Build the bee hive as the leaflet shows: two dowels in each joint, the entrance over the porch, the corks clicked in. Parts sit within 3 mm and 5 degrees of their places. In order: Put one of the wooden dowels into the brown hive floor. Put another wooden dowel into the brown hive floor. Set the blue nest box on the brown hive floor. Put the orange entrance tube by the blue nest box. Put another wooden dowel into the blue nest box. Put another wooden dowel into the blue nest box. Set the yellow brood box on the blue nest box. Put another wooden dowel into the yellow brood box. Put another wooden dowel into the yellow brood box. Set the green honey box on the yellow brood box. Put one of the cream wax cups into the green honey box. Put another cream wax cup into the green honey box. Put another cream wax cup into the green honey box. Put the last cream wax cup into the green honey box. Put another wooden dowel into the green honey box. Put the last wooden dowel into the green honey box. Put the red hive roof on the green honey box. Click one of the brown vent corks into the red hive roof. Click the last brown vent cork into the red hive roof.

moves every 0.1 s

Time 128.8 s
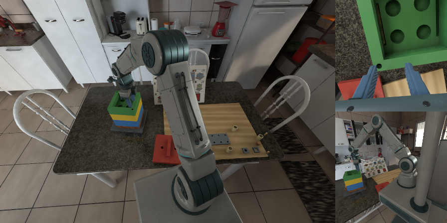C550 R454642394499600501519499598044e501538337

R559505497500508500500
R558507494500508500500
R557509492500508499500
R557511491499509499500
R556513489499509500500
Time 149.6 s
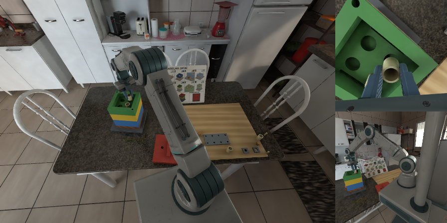C550 R443649413499600500577500564026e489554347

R500512499
R500509500
R500506500
R501507500
R501507500
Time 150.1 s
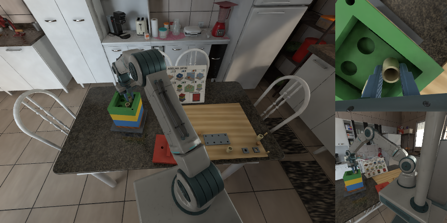C550 R443653413499600501577500564026e488556348

R500507500
R500504500
hold
hold
R500501500500500500518
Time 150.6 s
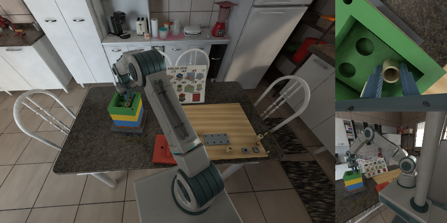C550 R443655413499600501577500564026e487556349

hold
hold
hold
R500494500
R500486500
R501479500
